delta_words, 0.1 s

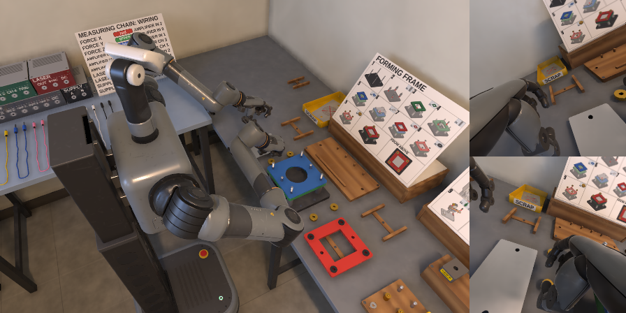R 111 958 896, -11 96 24, 97 4 25, 13, tips 17 26 108, 26 67 109, 6 44 75, -13 40 67. L 79 920 1048, 23 97 -6, -81 15 -57, 20, tips 17 -22 107, 26 -73 109, 6 -44 75, -13 -40 67. Base. Camera 1014, -2 74 67, 100 3 0

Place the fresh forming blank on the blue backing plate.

R down 5 tipaway 0 open 1t500500500i500500500m500500500r500500500 L left 28 down 27 near 14 tipnear 7 ccw 2 tipleft 4 close 4t500498500i499505500m500500501r500500500 B500500500
